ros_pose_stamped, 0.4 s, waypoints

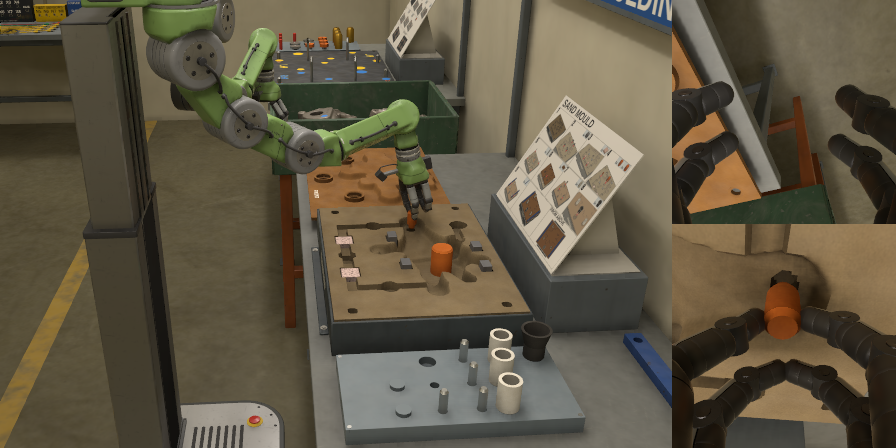R 590 116 118, 21 4 -98, -18 98 0, 17, tips 18 -17 147, 18 16 146, -18 6 143, -18 -5 143. L 202 560 195, 0 0 -100, -95 32 0, 63, tips 18 39 147, 18 -39 147, -18 -39 147, -18 39 147. Base. Camera 262 -1553 891, 6 90 -43, 100 -7 0
right_pose: {position: {x: 0.5900, y: 0.1164, z: 0.1179}, orientation: {x: -0.089, y: 0.990, z: 0.008, w: 0.108}}
right_gripper: {position: 0.0175}
right_thumb: {thumb_x: 0.0184, thumb_y: -0.0171, thumb_z: 0.1467}
right_index: {index_x: 0.0184, index_y: 0.0164, index_z: 0.1464}
right_middle: {middle_x: -0.0184, middle_y: 0.0061, middle_z: 0.1427}
right_ring: {ring_x: -0.0184, ring_y: -0.0048, ring_z: 0.1428}
left_pose: {position: {x: 0.2017, y: 0.5604, z: 0.1950}, orientation: {x: 0.584, y: -0.812, z: 0.000, w: 0.001}}
left_gripper: {position: 0.0627}
left_thumb: {thumb_x: 0.0184, thumb_y: 0.0394, thumb_z: 0.1466}
left_index: {index_x: 0.0184, index_y: -0.0393, index_z: 0.1465}
left_middle: {middle_x: -0.0184, middle_y: -0.0393, middle_z: 0.1465}
left_ring: {ring_x: -0.0184, ring_y: 0.0393, ring_z: 0.1465}
base: {forward: 0.0000, left: 0.0000, turn_left: 0.000}

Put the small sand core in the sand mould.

right_pose: {position: {x: 0.5878, y: 0.1178, z: 0.1130}, orientation: {x: -0.089, y: 0.989, z: 0.007, w: 0.114}}
right_gripper: {position: 0.0029}
right_thumb: {thumb_x: 0.0183, thumb_y: 0.0016, thumb_z: 0.1389}
right_index: {index_x: 0.0184, index_y: -0.0103, index_z: 0.1344}
right_middle: {middle_x: -0.0184, middle_y: -0.0079, middle_z: 0.1353}
right_ring: {ring_x: -0.0184, ring_y: 0.0091, ring_z: 0.1353}
left_pose: {position: {x: 0.2017, y: 0.5606, z: 0.1949}, orientation: {x: 0.584, y: -0.812, z: 0.000, w: 0.000}}
left_thumb: {thumb_x: 0.0184, thumb_y: 0.0388, thumb_z: 0.1466}
left_index: {index_x: 0.0184, index_y: -0.0396, index_z: 0.1465}
left_middle: {middle_x: -0.0184, middle_y: -0.0392, middle_z: 0.1466}
left_ring: {ring_x: -0.0184, ring_y: 0.0392, ring_z: 0.1466}
base: {forward: 0.0000, left: 0.0001, turn_left: 0.000}
